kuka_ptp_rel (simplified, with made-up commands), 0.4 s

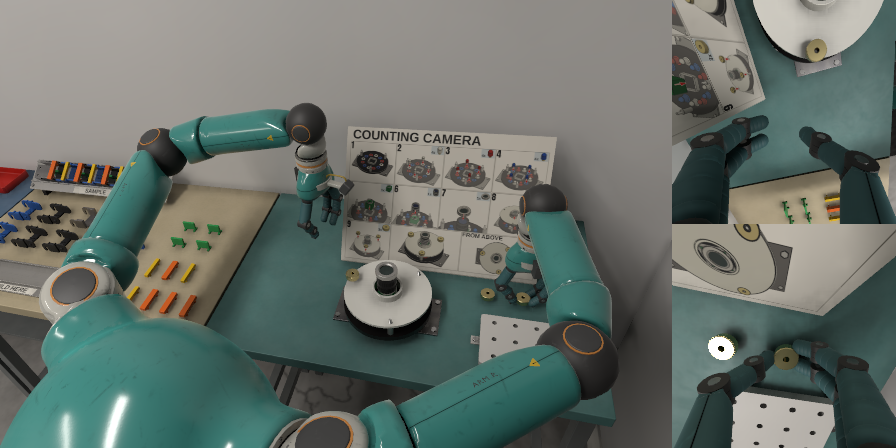R joints 106 63 -70 69 -89 90 -94, 635 -291 18, 0 -1 -100, 56 -83 1, 18, tips 0 -17 145, 12 17 146, -12 18 146. L joints 122 56 -68 96 -77 100 -109, 512 100 141, 0 0 -100, -100 -3 0, 33, tips 0 25 145, 12 -25 147, -12 -25 147. Torso joints 363. Base. Camera -59 -406 789, 59 48 -65, 57 -82 -9

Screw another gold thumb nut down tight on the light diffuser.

R: PTP_REL {A1 0.53, A2 0.17, A3 -0.66, A4 0.07, A5 0.46, A6 -0.14, A7 0.03}
R: GRIP(2.9)
L: PTP_REL {A1 0.05, A2 0.03, A3 0.03, A4 0.02, A5 0.03, A6 0.04, A7 0.01}
L: GRIP(33.5)
